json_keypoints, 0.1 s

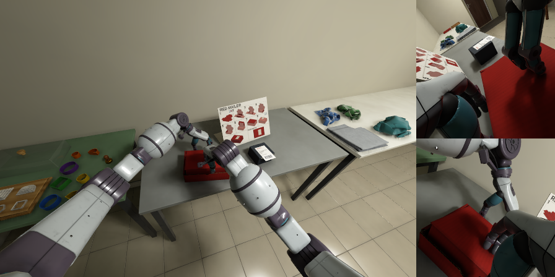R 617 -10 907, 3 1 -100, 96 27 3, 55, tips 21 20 153, 29 96 155, 6 95 155. L 784 40 856, -4 -1 -100, -19 98 0, 47, tips 22 -24 153, 29 -92 155, 6 -92 155. Base. Head 0 42. Camera 156 0 1517, 74 0 -67, 0 -100 0
{"right": {"points": [613.8, -11.3, 1027.1, 580.9, -20.5, 906.2, 653.0, -0.1, 908.2], "thumb": [21.0, 20.3, 153.0], "index": [29.3, 95.7, 154.6], "middle": [5.6, 95.5, 154.6]}, "left": {"points": [788.8, 41.0, 976.0, 777.8, 72.8, 856.0, 790.5, 7.0, 856.2], "thumb": [21.6, -24.3, 153.4], "index": [29.3, -91.6, 154.6], "middle": [5.8, -91.7, 154.7]}, "base": [0.0, 0.0, 0.000], "head": [-0.002, 0.735]}

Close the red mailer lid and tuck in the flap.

{"right": {"points": [611.9, -11.3, 1021.1, 580.5, -20.4, 899.9, 651.7, -0.2, 902.5], "thumb": [21.3, 20.8, 152.9], "index": [29.2, 94.3, 154.5], "middle": [5.7, 94.4, 154.5]}, "left": {"points": [788.9, 40.9, 976.0, 777.8, 72.8, 856.1, 790.6, 6.9, 856.2], "thumb": [21.4, -24.2, 153.3], "index": [30.0, -91.0, 154.4], "middle": [5.8, -92.3, 154.7]}, "base": [0.0, 0.1, 0.000]}
